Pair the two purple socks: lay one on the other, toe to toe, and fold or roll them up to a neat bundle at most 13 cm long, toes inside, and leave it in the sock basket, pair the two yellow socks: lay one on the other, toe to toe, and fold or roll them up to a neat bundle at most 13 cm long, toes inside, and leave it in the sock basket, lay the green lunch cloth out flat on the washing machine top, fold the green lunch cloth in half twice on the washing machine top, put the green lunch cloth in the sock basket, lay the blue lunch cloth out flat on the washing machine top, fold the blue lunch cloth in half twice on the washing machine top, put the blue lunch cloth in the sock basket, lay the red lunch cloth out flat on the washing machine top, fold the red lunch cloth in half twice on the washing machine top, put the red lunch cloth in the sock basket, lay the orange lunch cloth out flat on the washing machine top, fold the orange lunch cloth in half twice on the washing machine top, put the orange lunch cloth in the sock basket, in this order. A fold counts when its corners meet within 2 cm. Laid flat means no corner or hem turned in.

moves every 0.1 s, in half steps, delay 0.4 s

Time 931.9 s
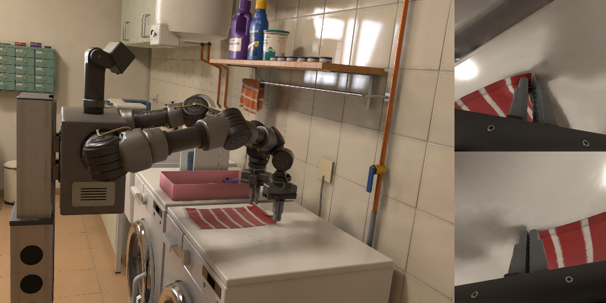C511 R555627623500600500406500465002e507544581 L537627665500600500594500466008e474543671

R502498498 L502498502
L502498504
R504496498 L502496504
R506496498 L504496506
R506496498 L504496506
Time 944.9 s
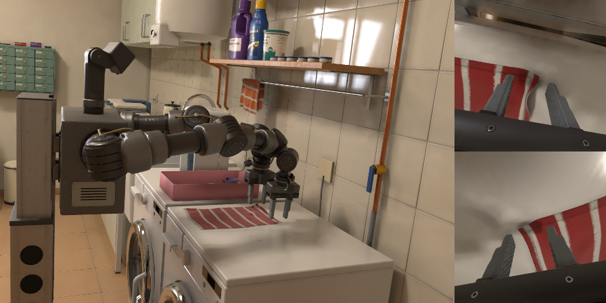C511 R557627631496599509406499466046e505550586 L540627670498600500594502535047e476551664

R500510500 L500510498
R500512500 L500514500
R500512500 L498514500
R500512500 L498514500
R498512500 L500510500
R498508500500500502494 L500508500498500500494
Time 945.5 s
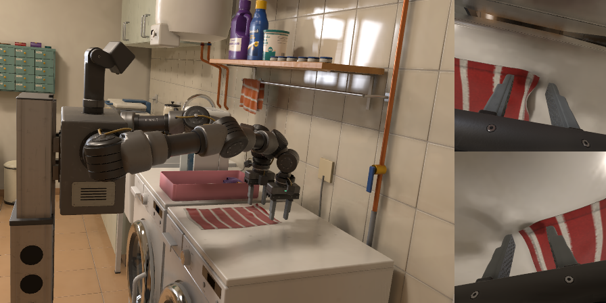C511 R557628631496599509406499466046e505551586 L540628670498600500594502535047e477551664

R498504500 L498502498
R496502500500500500492 L496500498500500500490
R494502498 L496500498
R494502498500500500494 L496500498500500502495
R496502496 L494500498
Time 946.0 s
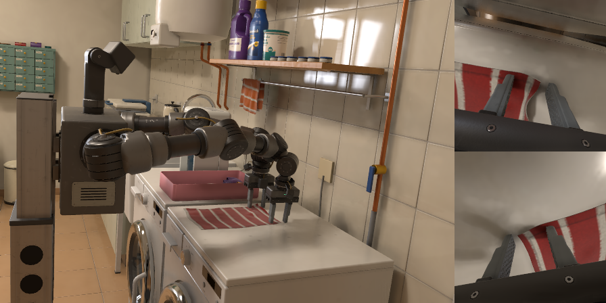C511 R557631631495599509406499466040e505553587 L540631670498600499594502535044e477553665

R496502498500500500497 L494502498500500500494
R496502498 L494500500500500500500
R494502498500500500494 L496500500500500502496
R494502498 L496500498
R496502498 L496502496
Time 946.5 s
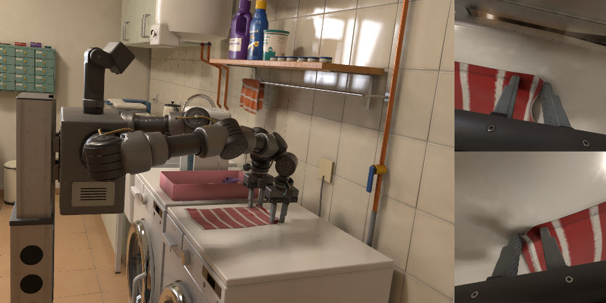C511 R556631630495599509406499466026e506552585 L539631670497600499594503534026e476552666

R498502498500500502500
hold
hold
R500502500500500500503
hold
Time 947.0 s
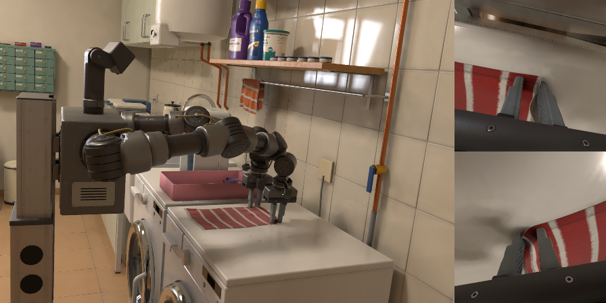C511 R555631630495599509406499466020e507551584 L538631669496600499594504534021e476552667

hold
R500502500500500500497
hold
hold
R498502500500500500497 L498500500498500502495
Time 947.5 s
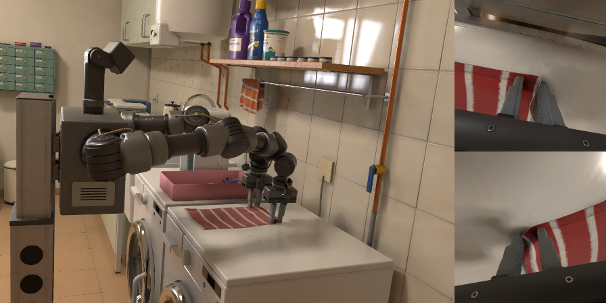C511 R555631630495599509406498466023e507551584 L538631669496600499594504534022e476552667

R496502498500500500490 L496500498498500502490
R496502498 L494500498500500502500
R496502498500500502497 L494500498500500502497
R494502498 L496502498498500504500
R494502498498500502500 L496502498498500506497
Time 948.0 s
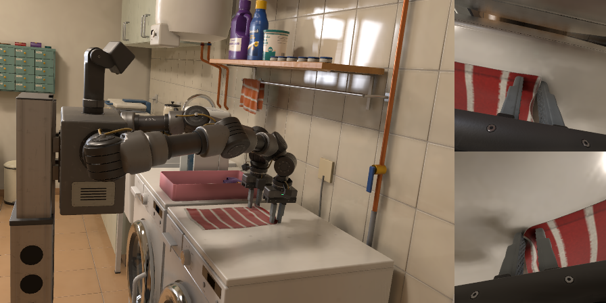C511 R554631630494599509406498466011e507550583 L537631669496600498594505534012e476552667

R494502498498500504500 L494500498
R496502498498500504495 L494502498498500502500
R496502498498500504500 L494502500
R494502500500500504500 L496502498
hold
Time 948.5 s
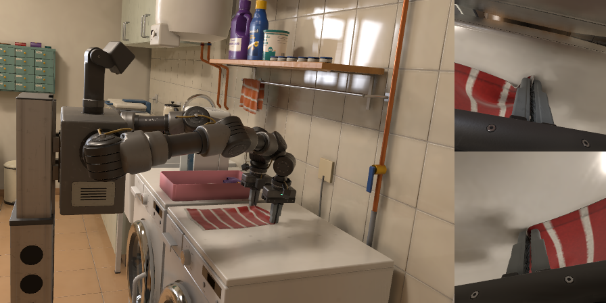C511 R553631629493599508406497466005e507550583 L536631669492600498594508534002e477552665

R498502498500500502500
hold
hold
hold
R500498500 L498500500502500500500
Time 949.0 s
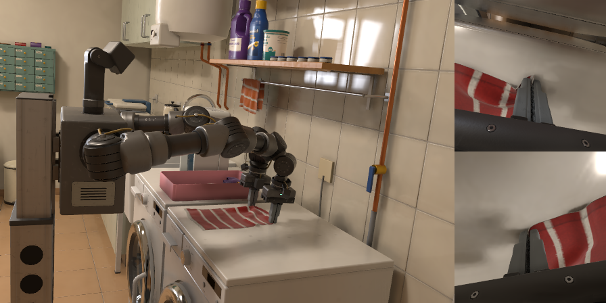C511 R552631629490599508406494466002e507551584 L535631668492600497593508534002e476552666

R498496500500500498500 L498496500502500498500
R498492498502500496500 L496492498502500496500
R496486496502500494500 L496486498502500492500
R494482494502500494500 L494482498502500492500
R492482494502500494500 L494478496502500492500
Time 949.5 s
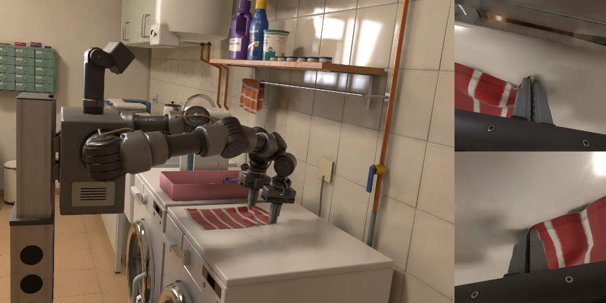C511 R552631629490599508406493466002e507550584 L535631668492600497594508534002e476551667

R490480494 L490478496502500494500
R488478492500500496500 L488476494502500496500
R482474492500500496500 L484474492502500496500
R478472490500500496500 L480472492e484466526
R476470488500500496500 L478470490500500498500e482460524
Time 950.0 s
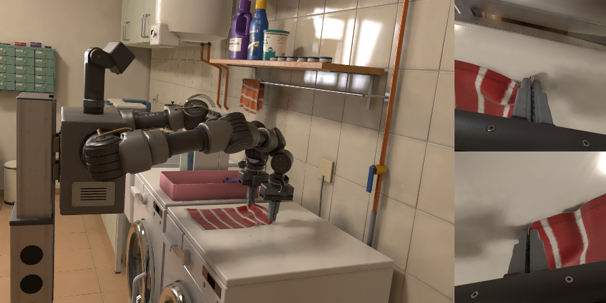C511 R551627628495599509406498466002e510544576 L534627667498600499594502534002e474544677

R472472486498500496500 L476470490500500498500e482464524
R470472486498500496500 L474474488500500496500e482470528
R470476486498500496500 L470476488502500496500
R468478486498500496500 L468478488502500496500
R464480484498500494500 L466480486502500496500
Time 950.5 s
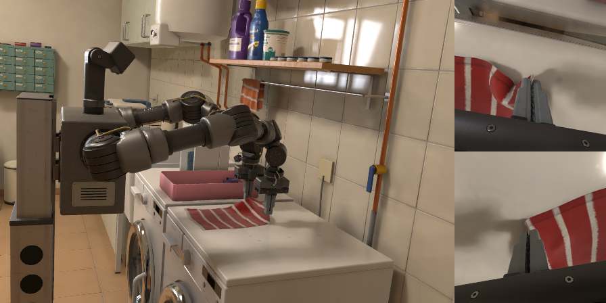C511 R546621625499600509406502466002e512537567 L529620665501600500594499535002e470536683

R460482482500500494500 L464482484502500496500e478472524
R458482480500500494500 L458482482502500496500e476464520
R454484478500500494500 L454482482502500496500e476466520
R454486480500500494500 L454486482502500494500e478476522
R454488482500500494500 L456490484502500494500
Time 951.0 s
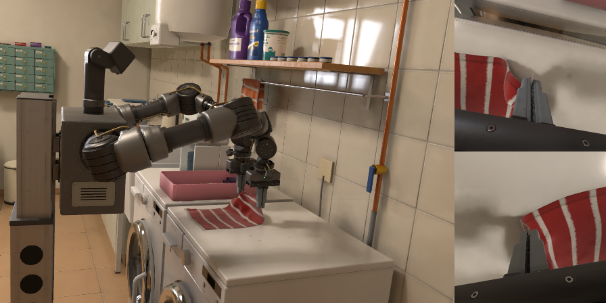C511 R537615622503600507406506466002e513531559 L522615662505600502594494535002e465530690

R456494482500500494500e494476482 L458494484502500494500
R458500482500500494500e490468486 L458498484502500494500
R458504480500500494500e492476490 L458504482502500494500
R456510480500500492500e496488490 L456510482502500494500
R454514482500500492500 L456514482502500494500
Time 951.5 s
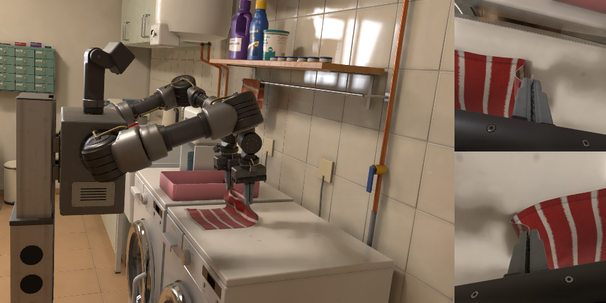C511 R526611617509599508407511466002e513527552 L510611658511599504593489534002e460524695

R454518482500500492500 L454518484502500494500
R454520482500500492500 L454520484502500492500
R456520482502500492500 L458522484502500492500
R460520484502500492500 L462520484502500494500
R466518484500500494500 L466518486504500496500
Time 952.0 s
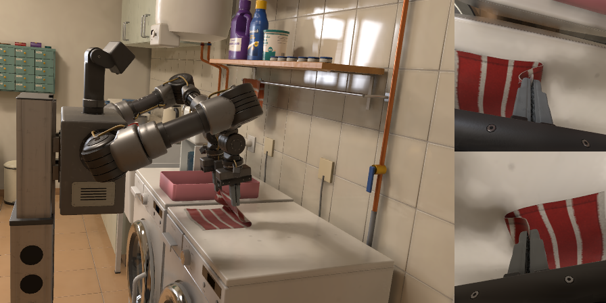C511 R515613612516598508408518466002e511523550 L500613653517598506592482534002e458523698

R472516488500500494500 L470516490502500496500
R480512492 L478512492502500496500
R486508494 L486508496
L494504498
R498502498500500498500 L498502498
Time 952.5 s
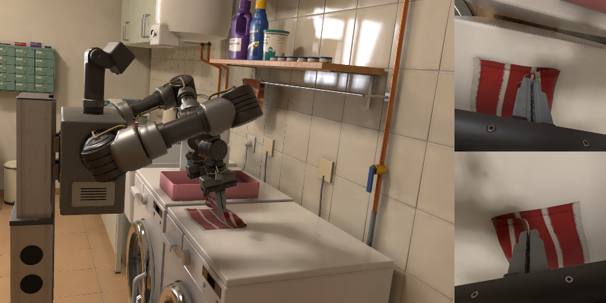C511 R505618608522597509409524466002e511524553 L490618650523597509591476534002e460524696

hold
hold
hold
R504496502 L504494502
R508490502 L508486504
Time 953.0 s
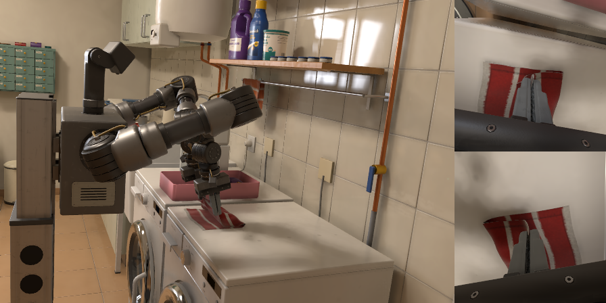C511 R502620607524597509409526466002e511525554 L487620649524597509591474534002e460525695

R516484506 L514476506
R522478508 L520466506500500498500e486474502
R526474510 L526460508
R530470510500500498500 L528456510
R532470512 L530456512
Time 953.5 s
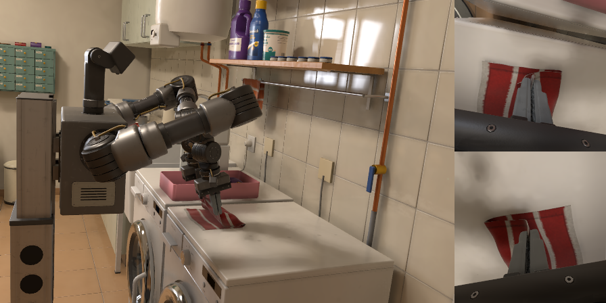C511 R503619607524597509410526466002e511524553 L488618649524597509591475534002e459523696

R534472514502500498500 L532458514502500498500
R534476512 L534464512
R534480510e494488498 L532472510e488476490
R532484510500502496500 L532480512502500498500e486470486
R532488512502500494500 L534484514502500496500e490478488
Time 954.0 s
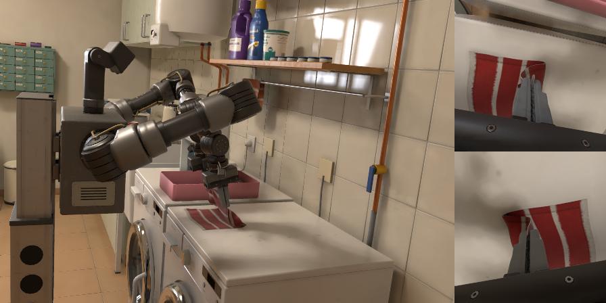C511 R510613610525596509410526466002e510521551 L494609651525597509591474534002e456518697

R534488514502500494500 L536488516502500494500
R538490514502500494500 L538490516502500494500
R536492512502500494500 L538492514502500492500
R532494510502500492500 L534492512502500492500
R524494508 L524494508
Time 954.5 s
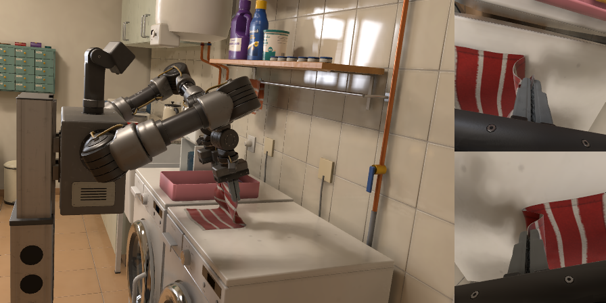C511 R519607613527596511410529467002e509519550 L504602655527596510590471533002e453513695

R516496506502500496500 L516496506502500496500
L508498504
L504498502
hold
hold
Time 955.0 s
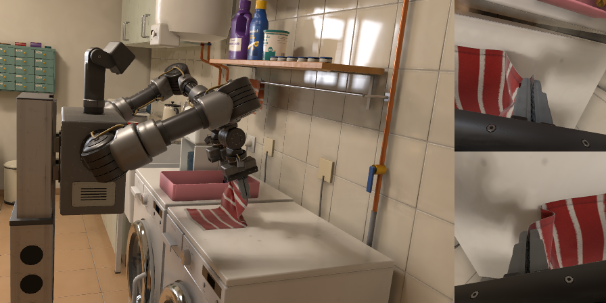C511 R527606616531594512412534467002e509519551 L512600658531594511588467533002e454513694

hold
hold
R504502502500500498500 L506504502
R510504504500500496500 L512510506500500498500
R518506506500500496500 L522520510502500496500
R524508508502500494500 L530526512502500494500
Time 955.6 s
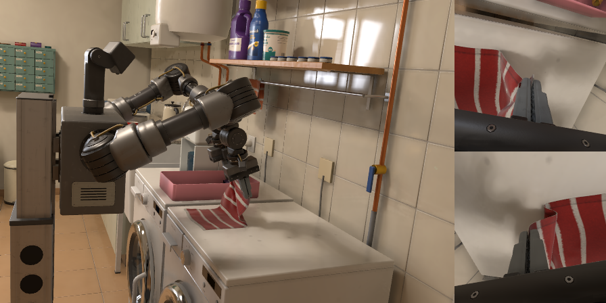C511 R528606616532594512412534468002e509520551 L513600658532594512588466532002e454513694

R526510510502500494500 L534528512502500494500
R526510510502500494500 L534526512502500494500
R520508508502500494500 L528520510502500494500
R514504506502500494500 L518516508502500496500e508508494
R506502502 L510508504
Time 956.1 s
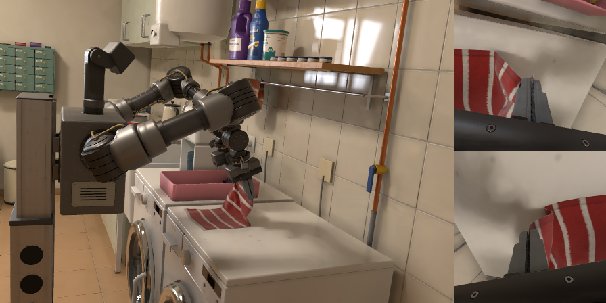C511 R531607618535593513413537468002e510521552 L518604660535593513587463532002e456516694

R502500500
hold
hold
hold
R496496498500500502500 L492496498
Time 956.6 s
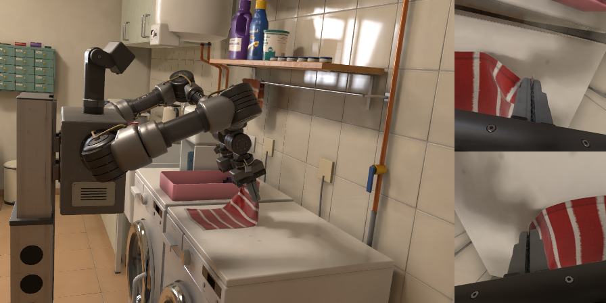C511 R535609619538591514414541468002e511523553 L523608662538592514586460532002e459520693

R490494496 L486494494500500502500
R482490492498500504500 L476490490498500504500
R474488490498500506500 L468486488498500506500
R470486488498500506500 L462484488498500506500
R468486488498500506500e490480494 L458486484498500506500
R466488488498500506500 L458490484498500506500
R466492488498500504500 L462492486
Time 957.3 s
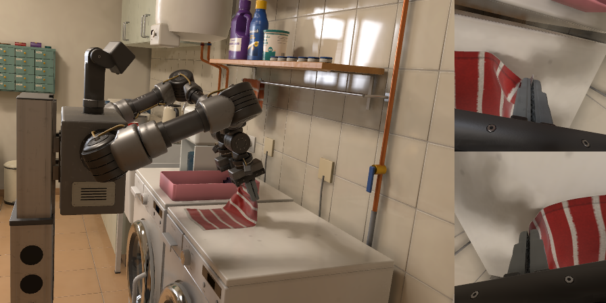C511 R533607618536592513414539468002e510522552 L520607661536592513587462532002e457518694

R468496488 L466498488
R468502488 L468502488
R468506488 L468506488
R468508488 L468508488e498492496
R468510488 L470510488
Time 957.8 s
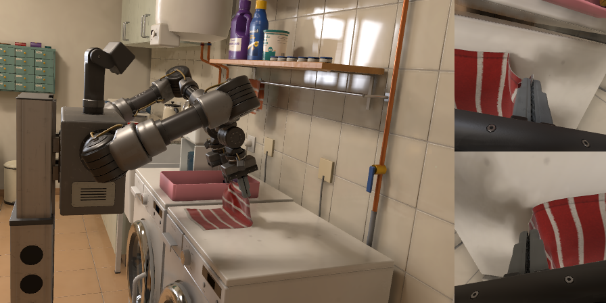C511 R525605615532594512412535467002e509518550 L510604657533594512588465532002e455515695

R468512488 L470512488500500502500
R468514488 L472514488
R470514488 L474514490
R470518490 L476516492
R470520490 L476520492500500498500
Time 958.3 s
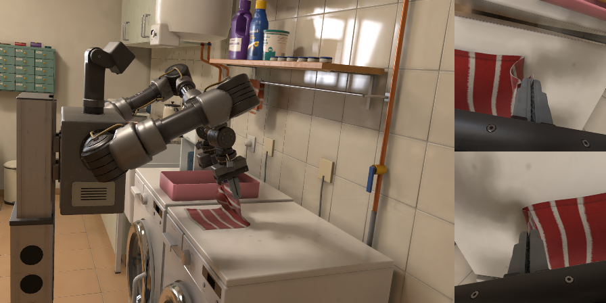C511 R517606612533594512412535468002e508517550 L502606654532594512588465532002e455514694

R470524488500500498500 L478526492
R472526488 L478528492500500498500
R472526490502500498500e496504520 L480528492502500498500
R476524492502500496500e490494524 L482526494502500496500
R482518492e486488522 L486520496
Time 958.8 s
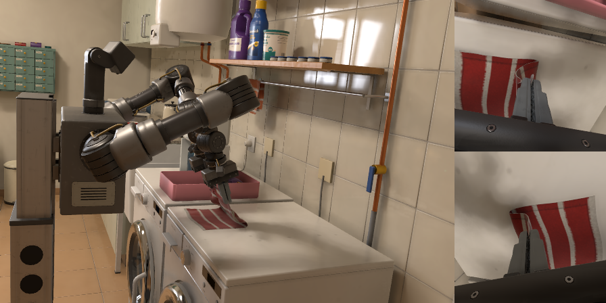C511 R509611609532594512412535467002e509519553 L495610652533594512588465532002e456516693

R488514494e488488518 L490514496
R494506498
hold
L500500500
hold
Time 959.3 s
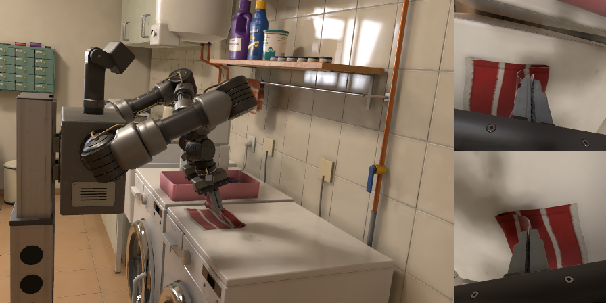C511 R503617607535593513413537468002e507518558 L491617650535593513587463532002e459519691

hold
hold
R494506496 L496504498
R490512494 L490510496
R482520490 L482518492
R478524488 L476524492
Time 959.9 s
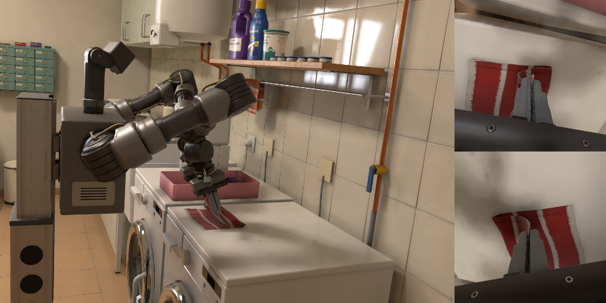C511 R503617607535593513413537468002e507517558 L491617650535593513587463532002e459519691

R478526486 L474526490
R480524488 L474524490
R484524490 L478520492e510506476
R486522492 L478520492
R488520492 L480518492
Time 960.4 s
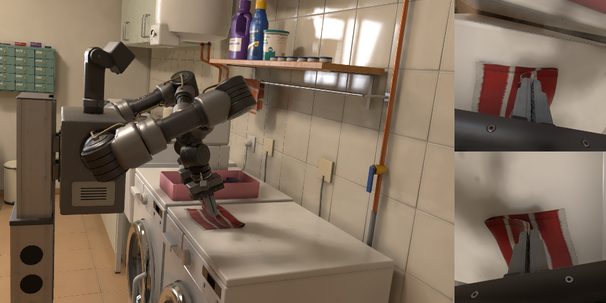C511 R499622605535593513413537468002e507520562 L487621649535593513587463532002e462521688

R490518492 L482518494
R492514494 L486514496
R496510496 L490510498
L494504498
hold
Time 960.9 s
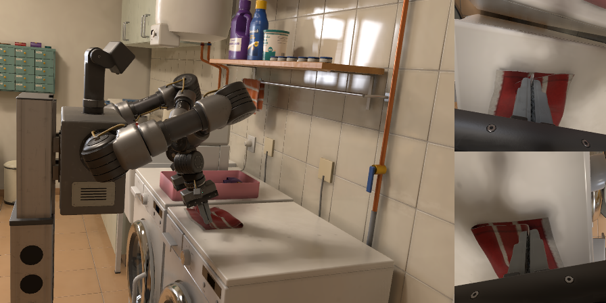C511 R495627603535593513413537468002e508524566 L482626646535593513587463532002e465524683

hold
hold
R500498500500500500510 L500498502500500502507
R500498500498500502512 L500498502500500504512
R498496500498500506500 L500496500498500506500
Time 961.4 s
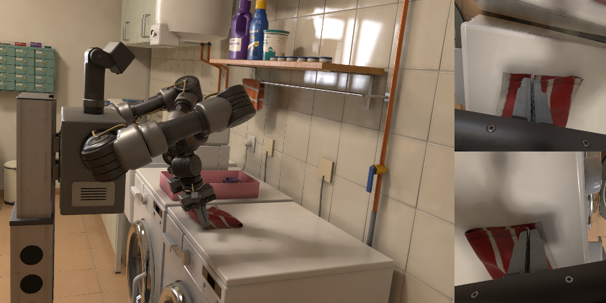C511 R494629602535593513413537468002e508526567 L480628645535593512587463532002e466525682

R498496500496500508507 L498494498496500508513
R498496500496500510500 L498494500496500508500
R498496500496500510508 L498494500496500508507
R498496500498500510500 L498494498496500510500
R498498498498500510506 L498494498496500510507
R498500498496500510500 L496494498498500510500
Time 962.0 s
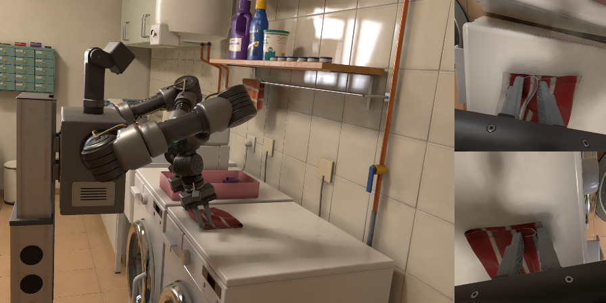C511 R494628602531594511412533467021e509525564 L480627645530595511589468532022e464524686

R498500498496500510507 L496494498496500510507
R496498500496500510500 L494492498496500510500
R496498500496500508507 L494494500496500508507
R498500500498500506500 L496496498498500506500
R498500498498500506500 L498498498
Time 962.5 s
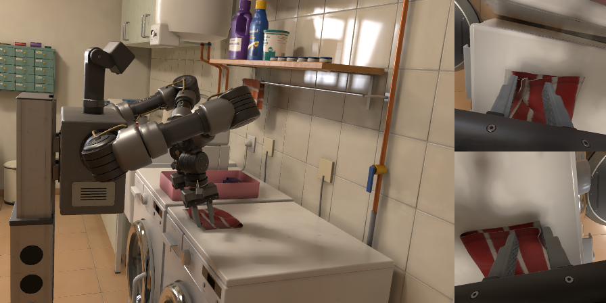C511 R493628602522597509409524466042e511526559 L479626645522597508591476533042e462524690

L500498498500500504500
L500498500500500502500
hold
hold
hold
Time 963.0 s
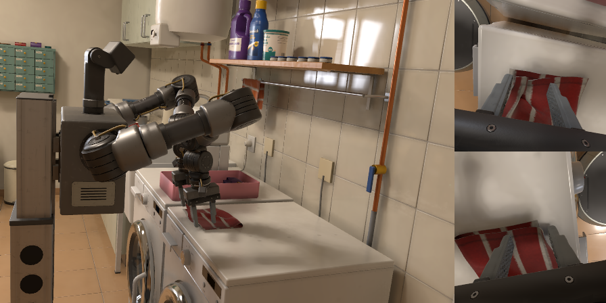C511 R493628602516598506408517466049e512526556 L478625645517598506592482534050e462524692

hold
L500500498498500504500
L498502498496500510503
L498502498494500518500
L500502496490500524505
L500502494488500530500
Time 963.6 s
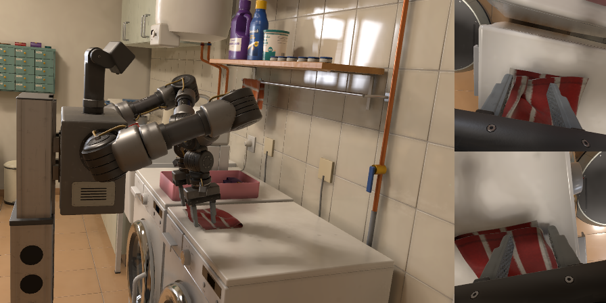C511 R493628602516599506408517466049e512526556 L478625645516599506593483534050e461524692

L500504494486500534500
L500502494486500534500
L500502494488500534503e508516498
R500500500 L498502494488500532500
L498502494490500530500
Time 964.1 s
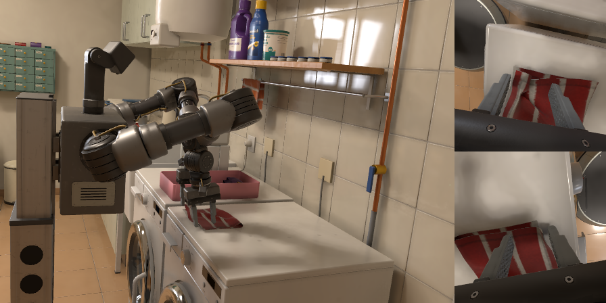C511 R493628602516599506408517466049e512526556 L478625644496600499594504534055e461528697

L500502496492500522500
L500502498496500514500
L496502498498500506500
L490502496500500502503
L488502496
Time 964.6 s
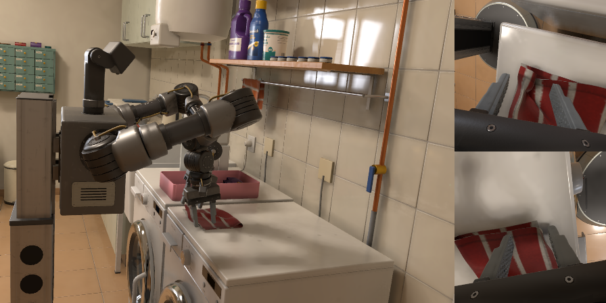C511 R493628602516599506408517466049e511526556 L478626642469594489589533532058e464533695

L486502494
L486502494
L486500494
L486500496
L486500496
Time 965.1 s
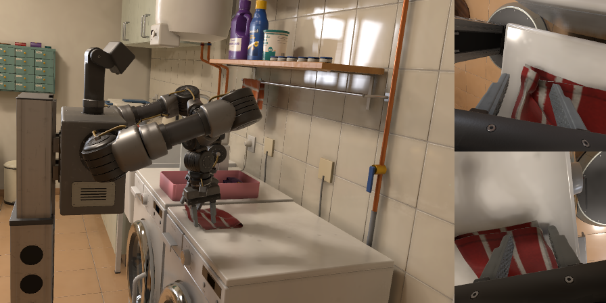C511 R493628602516599506408517466049e512526556 L476626642465593488587537532061e464534696

L488500496
L488498496
L488498496
L488498494
L486498494
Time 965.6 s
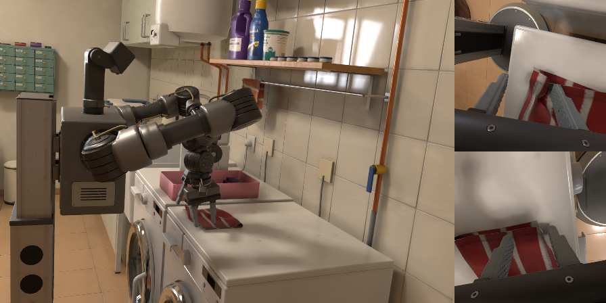C511 R493628602516599506408517466049e512526556 L472626640465593488587537532061e464535697

L486498496
L488498496
L488500496
L492500496
L494498498
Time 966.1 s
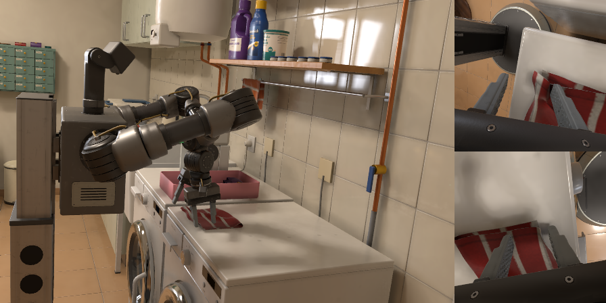C511 R493628602516599506408517466049e512526556 L469626639465593487587537532061e464535697

hold
hold
hold
R500500500500500500497 L500498498500500498496
R498500500500500502495 L500496498502500494492
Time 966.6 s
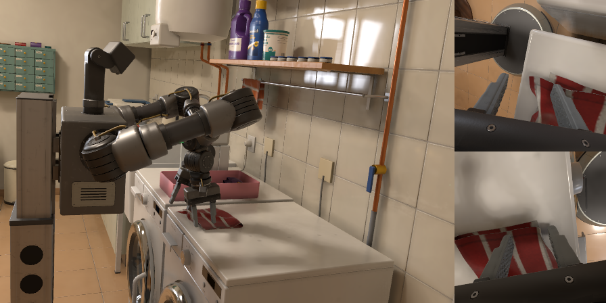C511 R493628602516599506408517466049e512526556 L467626638465593487587537532061e463535698

R496500498498500506500 L500494498504500488500
R492502498496500508500 L502492498506500482489
R492502498496500508500 L500492498508500480500
R492502498496500510495e502498494 L500494498508500480485
R492502496496500510500 L500498496506500482500
R492502496496500510497 L500502494506500482496
